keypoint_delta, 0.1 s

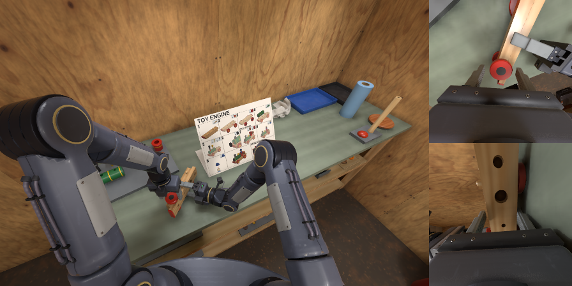R -139 722 408, -93 17 33, 16 98 -6, 66. L -178 676 348, 7 100 -2, 99 -7 -9, 70. Base. Camera 770, 0 72 69, 100 0 0

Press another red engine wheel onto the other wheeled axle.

R500499500500505500499496500 L492476508501499502501499502 B500500500
